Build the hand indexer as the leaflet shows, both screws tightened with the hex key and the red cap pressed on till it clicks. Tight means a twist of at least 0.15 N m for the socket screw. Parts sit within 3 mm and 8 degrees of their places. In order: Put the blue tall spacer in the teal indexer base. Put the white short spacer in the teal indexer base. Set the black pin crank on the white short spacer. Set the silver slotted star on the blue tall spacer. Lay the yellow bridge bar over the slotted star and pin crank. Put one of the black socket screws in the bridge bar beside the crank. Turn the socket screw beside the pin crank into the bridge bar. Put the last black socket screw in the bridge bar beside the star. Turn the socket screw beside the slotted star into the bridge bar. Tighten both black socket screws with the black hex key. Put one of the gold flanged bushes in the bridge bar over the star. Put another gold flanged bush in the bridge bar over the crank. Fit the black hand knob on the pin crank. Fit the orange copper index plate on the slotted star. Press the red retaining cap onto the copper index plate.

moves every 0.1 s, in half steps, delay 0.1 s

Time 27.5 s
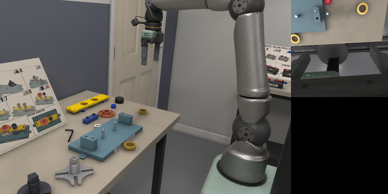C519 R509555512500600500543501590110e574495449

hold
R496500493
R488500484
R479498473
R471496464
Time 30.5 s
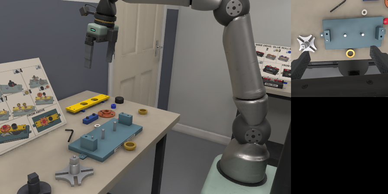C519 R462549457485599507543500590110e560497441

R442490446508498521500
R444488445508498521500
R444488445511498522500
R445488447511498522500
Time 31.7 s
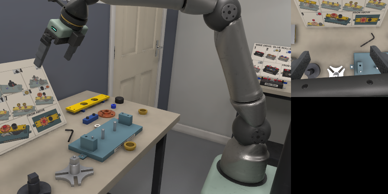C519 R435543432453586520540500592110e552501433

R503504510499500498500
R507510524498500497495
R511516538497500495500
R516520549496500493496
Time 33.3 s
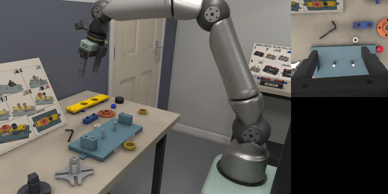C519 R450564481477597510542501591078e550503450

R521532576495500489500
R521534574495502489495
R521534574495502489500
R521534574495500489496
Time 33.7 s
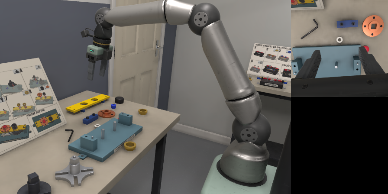C519 R456573500487599505542501591069e546507458

R521534574495500489500
R521534574495502489495
R521532574495502489500
R521534574494500490497
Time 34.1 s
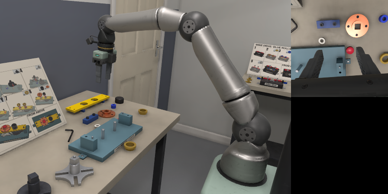C519 R460579515494600502543501590060e541513467

R518540564496500493500
R513546556
R511548552
R510550555501500502495
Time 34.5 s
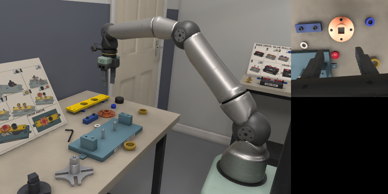C519 R464589531500600499543501590057e537521477

R510550555
R510548555500500500497
R508548556
R508548556
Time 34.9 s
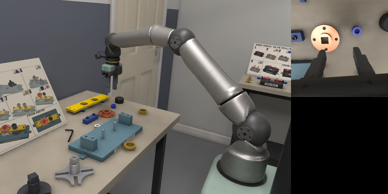C519 R466600543499600499543501590049e535529484

R509542546
R508536537503500501497
R507524526
R507516519500500500500
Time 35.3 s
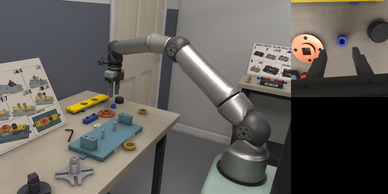C519 R468609552499600499543501590046e534536491

R505508511
hold
hold
hold
hold
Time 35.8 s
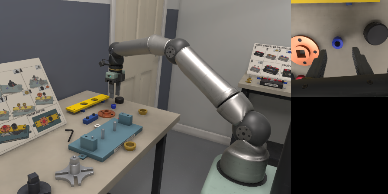C519 R469611555499600499543501590046e534538492

R499504498
R499510498500500500497
R499514498500500500497
R499518498
R499524498502500499500
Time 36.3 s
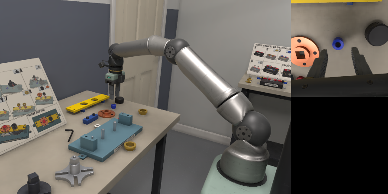C519 R469613554499600499543501590043e533539492

R499528498
R499530498
R499532498500500500497
R499530498
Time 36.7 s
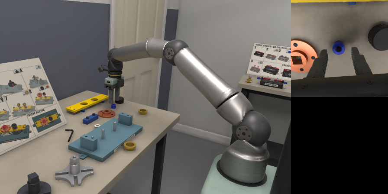C519 R468619554500600500543500590043e532540493

R500526500
R500518500
R500512500
hold
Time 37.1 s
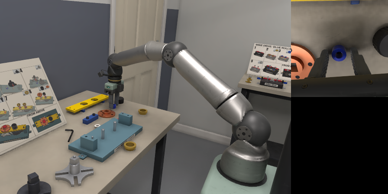C519 R468624554500600500543500590040e532542493

hold
hold
R500500500500500500495
hold
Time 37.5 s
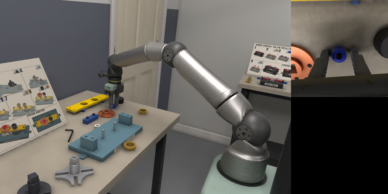C519 R468625554500600500543500590040e532542493

R500500500500500500495
hold
R500500500500500500495
hold
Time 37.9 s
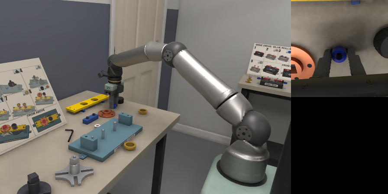C519 R468625554500600500543500590030e532542493

R500500500500500500495
hold
R500500500500500500495
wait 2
R500486500
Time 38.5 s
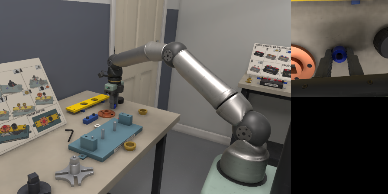C519 R468625554500600500543500590025e532542493

R500472500
R502460499
R501452495
R499452475
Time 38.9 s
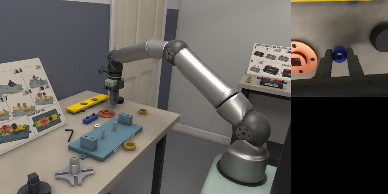C519 R468620554500600500543500590025e532540492

R496456455
R497458448
R499460449
R500460446497500499504
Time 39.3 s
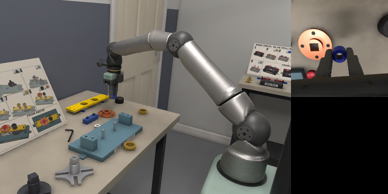C519 R468609545499600500543500590025e534531487

R500462442
R499476433
R498490424
R500496418
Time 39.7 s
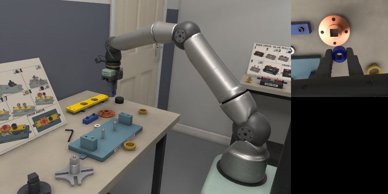C519 R468602530500600499543501590024e538522478

R500496418
R501494420
R501494420
R502494419
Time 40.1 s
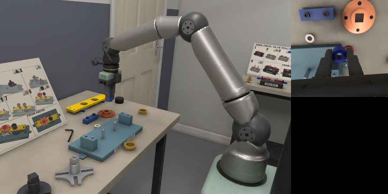C519 R468601512500600499543501590024e541514469

R503494421
R503494421
R502496422
R501498420
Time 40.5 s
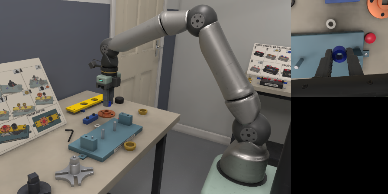C519 R468600494500600499543501590024e545508460

R501496420
R500494418
R501492420
R501492429
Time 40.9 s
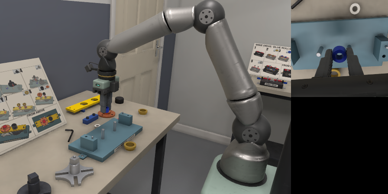C519 R468599476500600499543501590024e548505452

R501494441
R500498458
R502500473
R501500486
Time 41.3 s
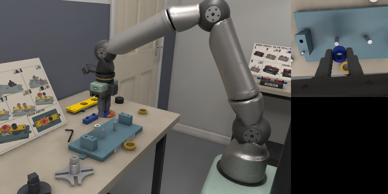C519 R469598465500600499543501590024e550503447

hold
R500500500
hold
R500500500
R500508500
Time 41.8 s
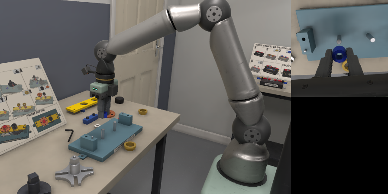C519 R469598463500600499543501590024e550502447

R500516500
R497524499502502499500
R497528499
R499532498
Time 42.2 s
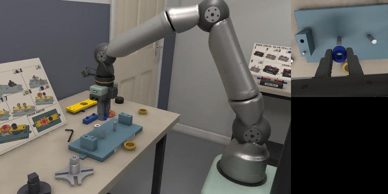C519 R469600463500600499543501590024e549503447

R500532500
R498526501501500502500
R497520499
hold
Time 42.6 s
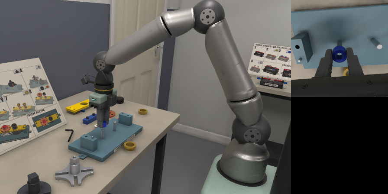C519 R468607463500600500544500590024e546505448

R500504500
hold
hold
R501502502
R503504501
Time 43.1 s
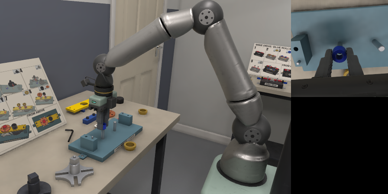C519 R468609463500600500544500590024e545505448

R503504501
hold
hold
hold
R500504500
